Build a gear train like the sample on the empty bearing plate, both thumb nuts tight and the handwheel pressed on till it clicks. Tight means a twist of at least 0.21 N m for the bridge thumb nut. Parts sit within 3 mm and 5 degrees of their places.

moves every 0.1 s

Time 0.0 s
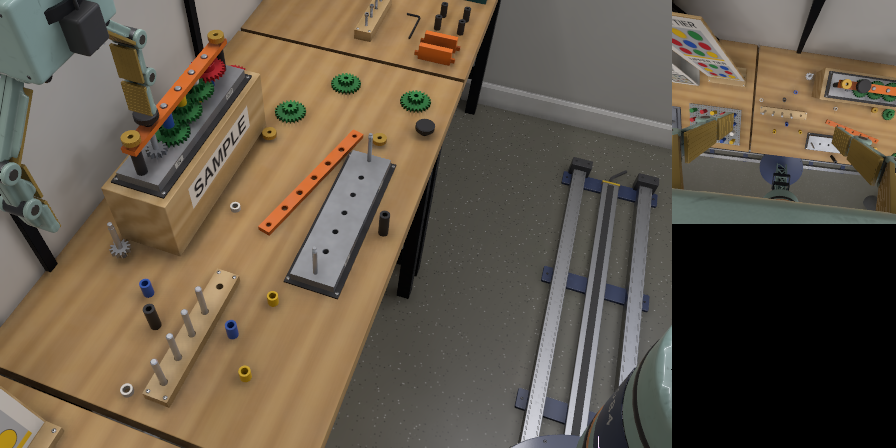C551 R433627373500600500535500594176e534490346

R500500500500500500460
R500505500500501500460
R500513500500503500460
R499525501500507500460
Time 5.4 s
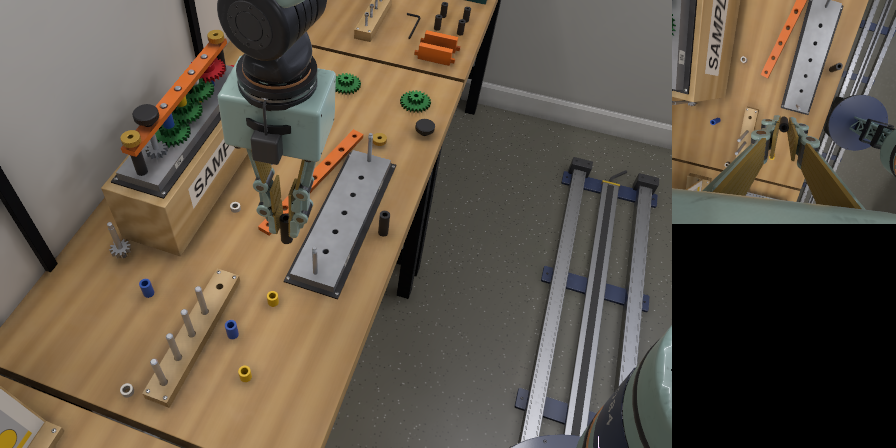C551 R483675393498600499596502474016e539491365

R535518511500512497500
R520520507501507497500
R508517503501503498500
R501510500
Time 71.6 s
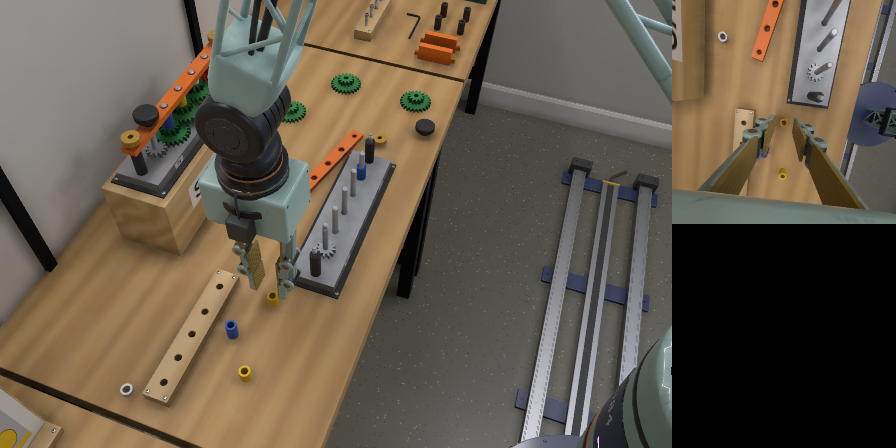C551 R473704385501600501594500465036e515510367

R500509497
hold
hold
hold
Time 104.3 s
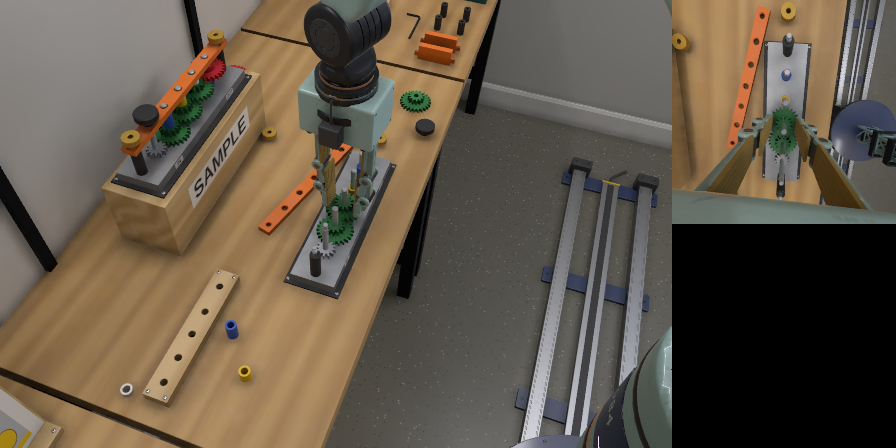C551 R502703428500600500590500457046e535509399

R500492500
R500483501
R503474505
R506471513500499500506
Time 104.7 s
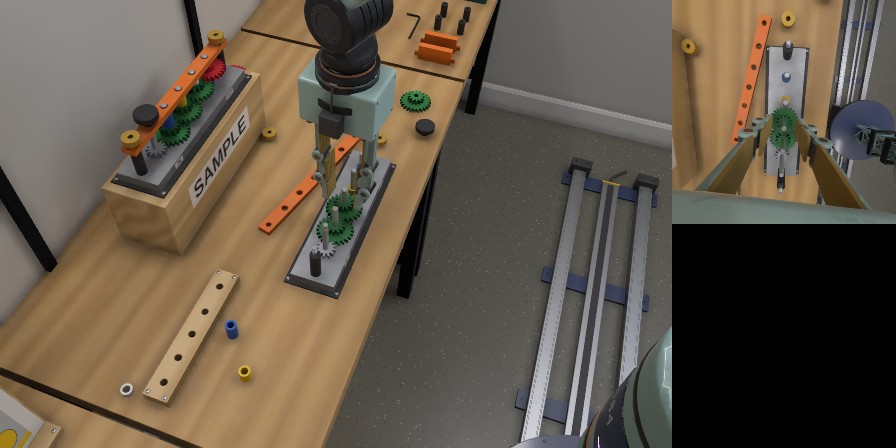C551 R502697428500600501590500457046e539505396

R512474526
R518480537499498500500
R521489545499498499500
R523493548500497499500
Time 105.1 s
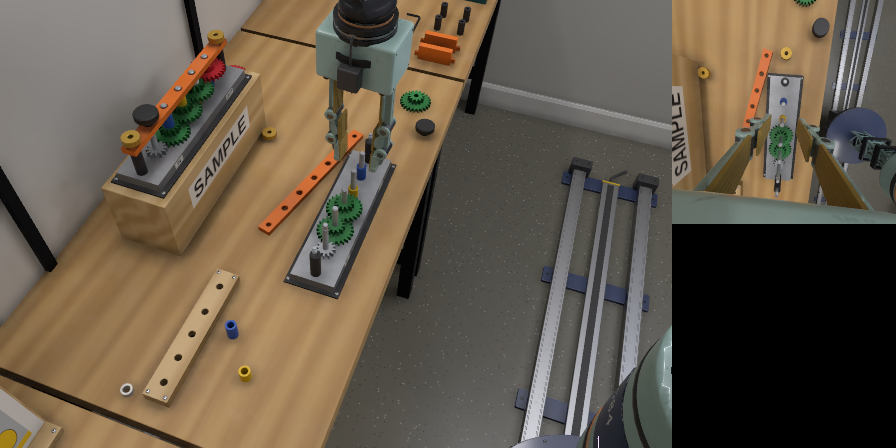C551 R509688443499600499591500459052e549501400

R523499548
R524502548501498499500
R523504548501497499500
R523506548502497499500
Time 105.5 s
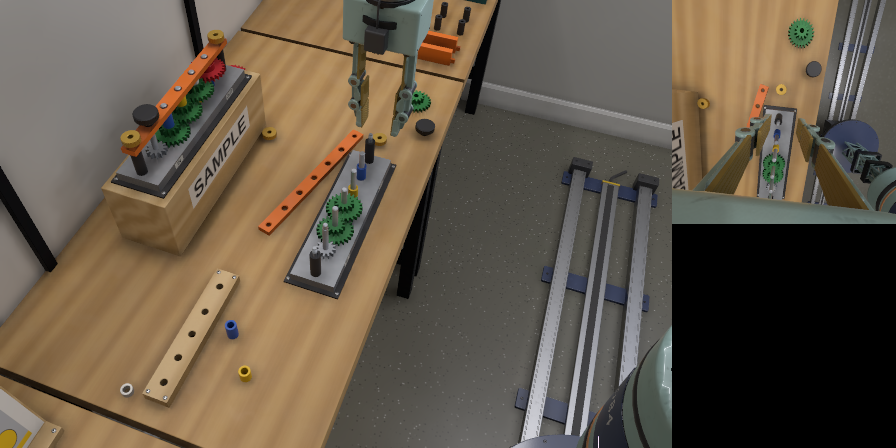C551 R518687461499600498593500463052e557505412

R524508547502498499500
R523510547502498500500
R523513547502498500500
R522514546502497499500
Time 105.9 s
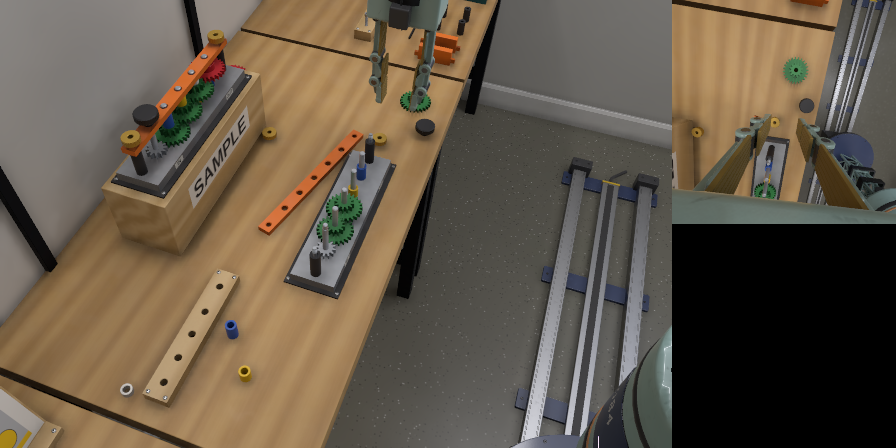C551 R529691483499600498594500467052e563511424

R522517545502497499500
R521519544502498499500
R518521537
R513522529502499500500
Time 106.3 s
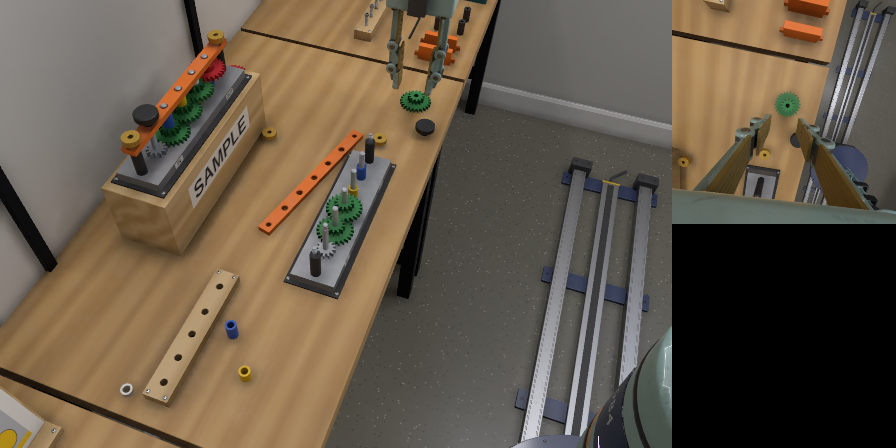C551 R537699501500600498595500470052e568521437

R509520518
R505516509503499500500
R501509503
hold
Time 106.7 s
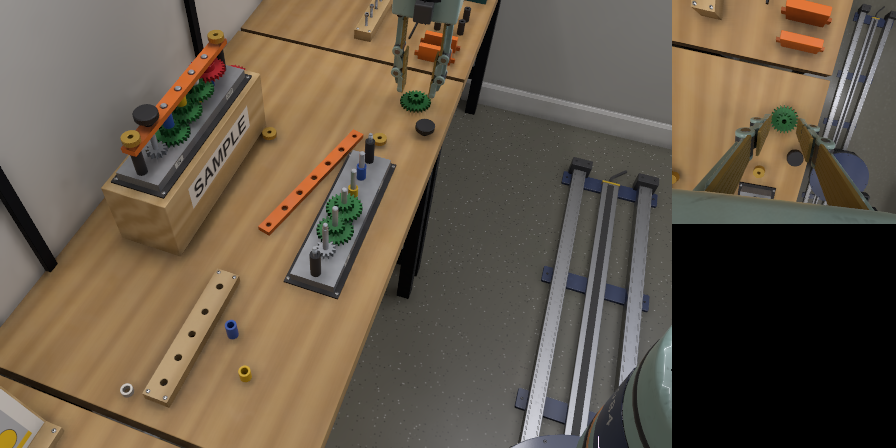C551 R540705507499600499596500471052e568527442

hold
hold
R500506500
R500512500
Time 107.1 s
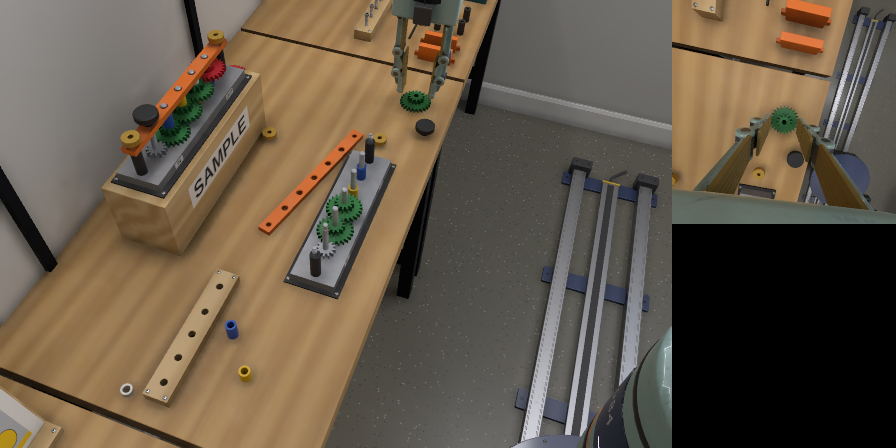C551 R540706507500600500596500471052e568527442

R500514500
R500510499
R500505499
R500502500
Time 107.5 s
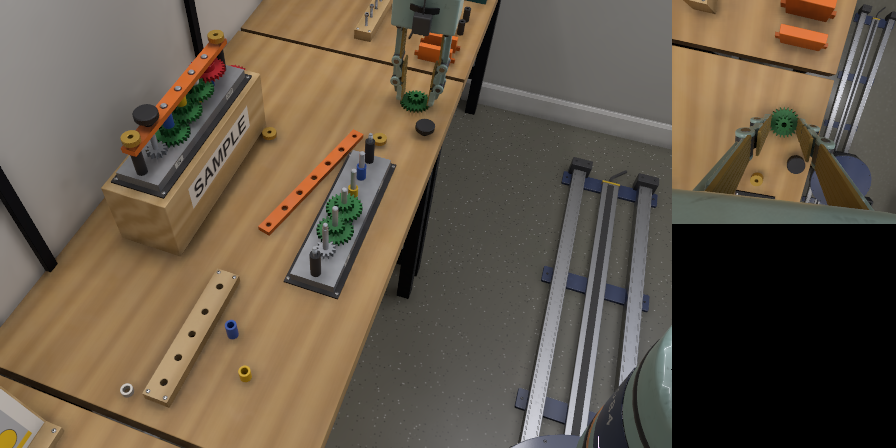C551 R540710507500600500596500471052e567530444

hold
R500500500500500500460
R500500500500500500460
R500500500500500500460
R500500500500500500460
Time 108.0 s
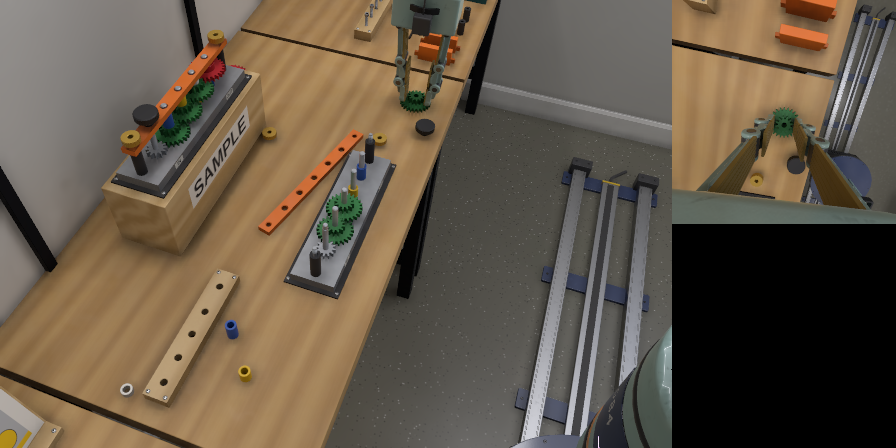C551 R540711507500600500596500471033e567530444

R500500500500500500467
hold
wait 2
R500492499
R499484497
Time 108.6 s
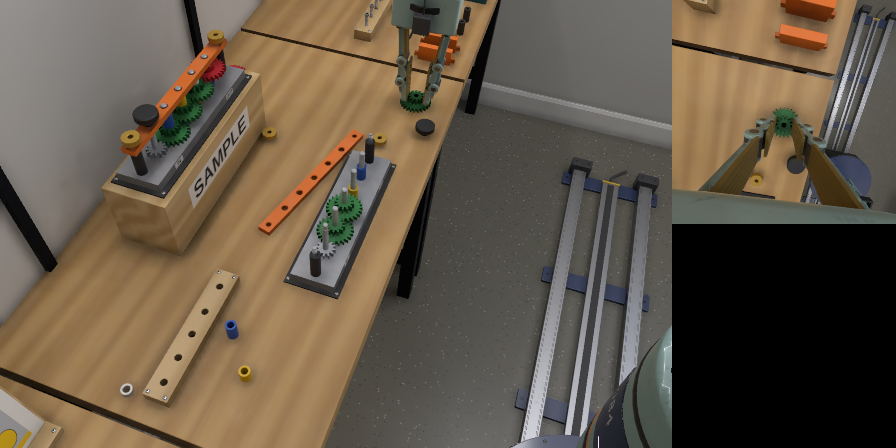C551 R540710507500600500596500471032e567529443

R494475487500501500500
R488472477499502499500
R483470467499502499500
R480473462499502499500
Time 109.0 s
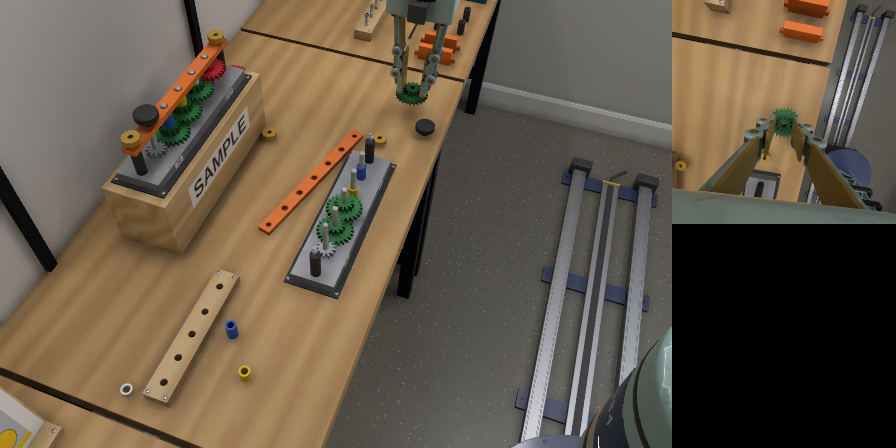C551 R535698498500600501595501469032e566519434

R479477458499502500500
R479480457498503500500
R478482457
R477483456497502500500
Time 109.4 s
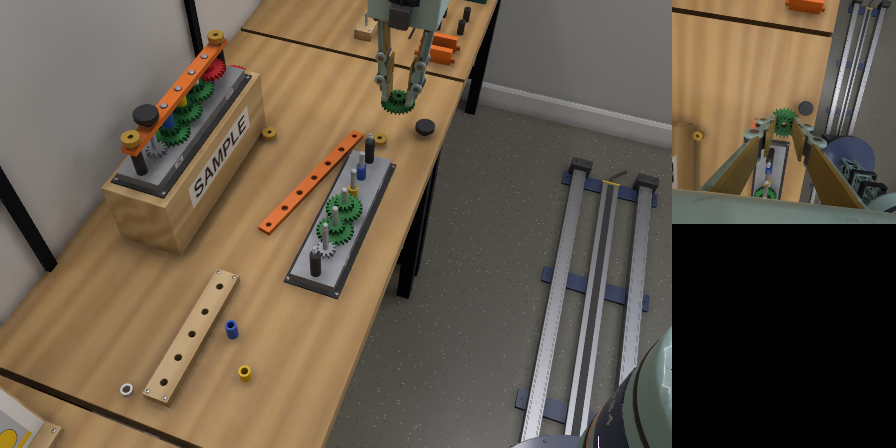C551 R526689480500600502594501465032e562508420

R477485455498503500500
R478487454498503500500
R477489454498503500500
R477491455498503500500
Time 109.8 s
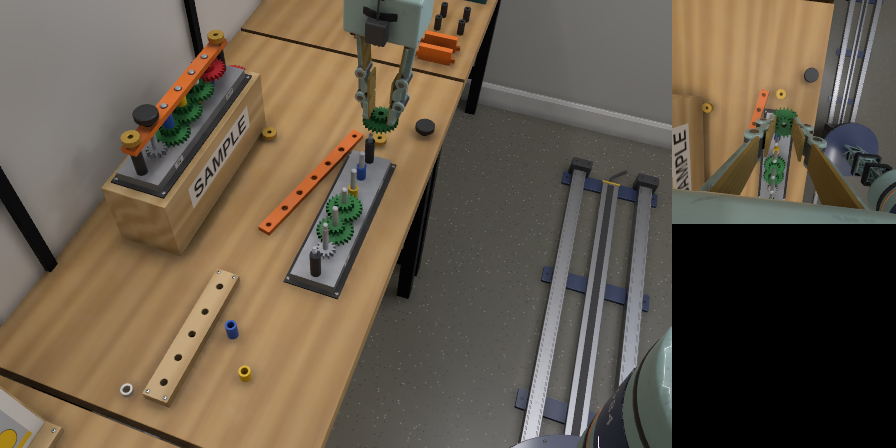C551 R518684463500600502592500462032e557501406

R477494455498503500500
R478499456498503501500
R481506463498502501500
R486512472
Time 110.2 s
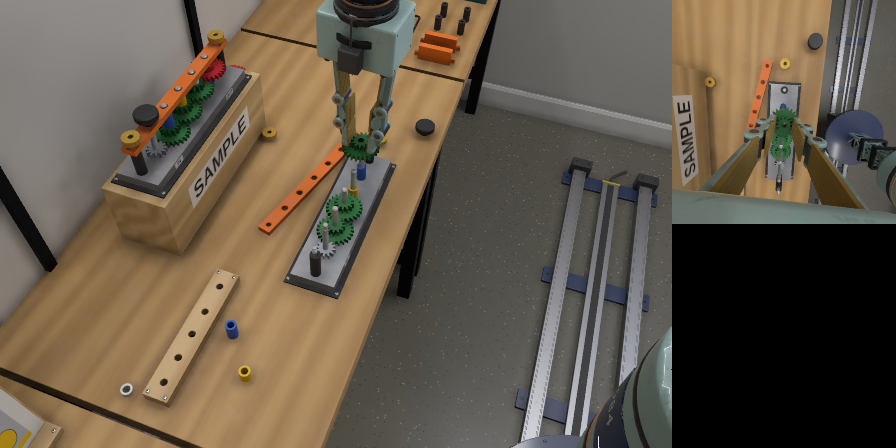C551 R509682444501600502591500458032e551498396

R492515485
R497514495498501501500
R500508500
R500503500
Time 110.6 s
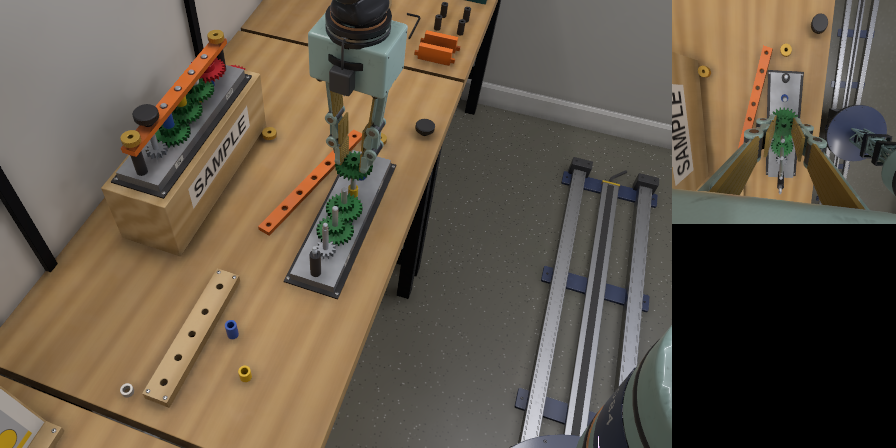C551 R506688438500600500590500457032e547501397

hold
R500500500
R500501500
R500505500
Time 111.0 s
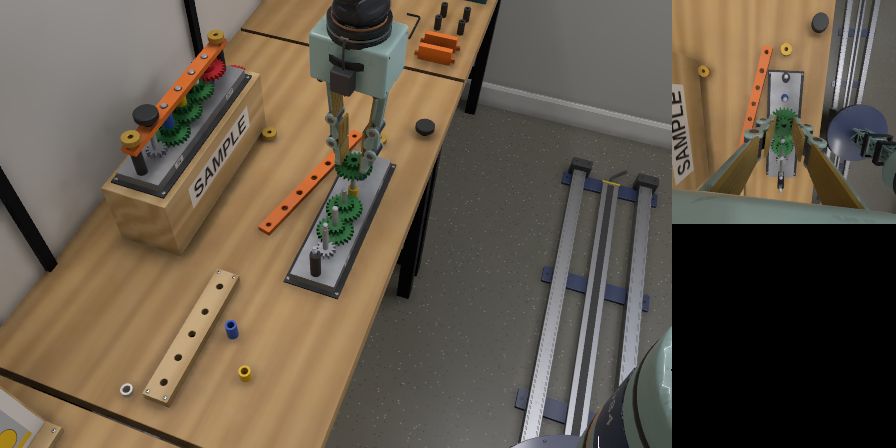C551 R506688438500600500590500457032e547501397

R500510501
R500517501
R500520500
R500520500
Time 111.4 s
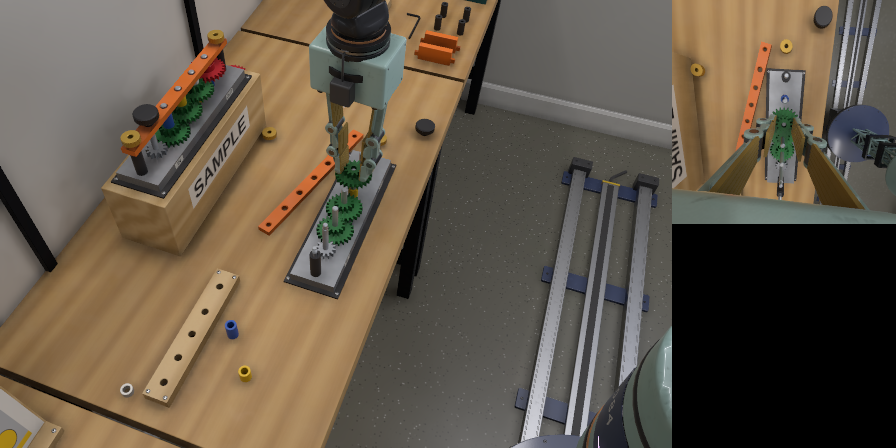C551 R506695438500600500590500457032e544505401

R500516500
R500512500
R500509500
R500505500
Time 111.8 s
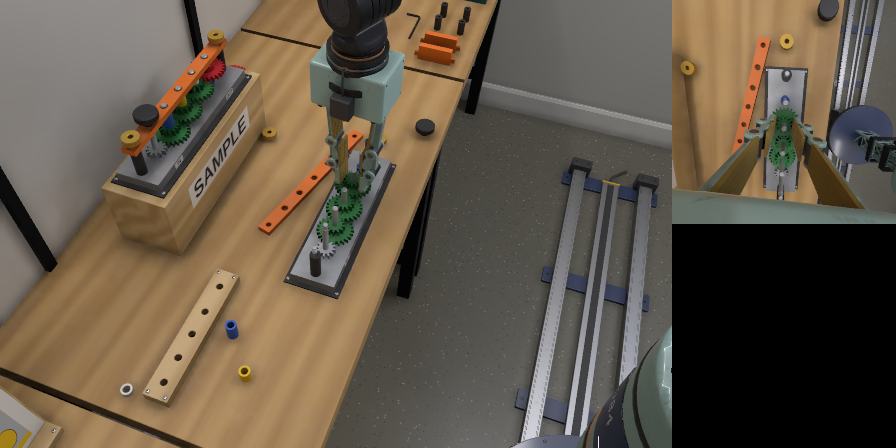C551 R506700438500600500590500457032e541509404

hold
R500501500
hold
R500500500
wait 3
R500500500500500500514
